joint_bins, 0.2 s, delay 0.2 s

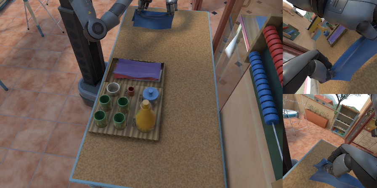R joints 32 29 -57 124 70 -79 -19, 297 80 147, -22 -6 -97, -26 97 0, 0, tips 23 39 123, 24 55 124, 6 50 120, -13 40 67. L joints 64 80 -92 130 56 -25 0, 478 131 153, 21 6 -98, -27 96 0, 0, tips 23 -39 123, 24 -54 123, 6 -49 120, -13 -40 67. Torso joints 739. Base. Camera 736 -952 836, -22 54 -81, 92 39 0

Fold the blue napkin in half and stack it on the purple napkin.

125 136 133 133 133 127 123 0 128 128 128 128 128 128 128 128 128 128 128 128 127 119 132 126 122 122 137 0 128 128 128 128 128 128 128 128 128 128 128 128 128 128 128 128
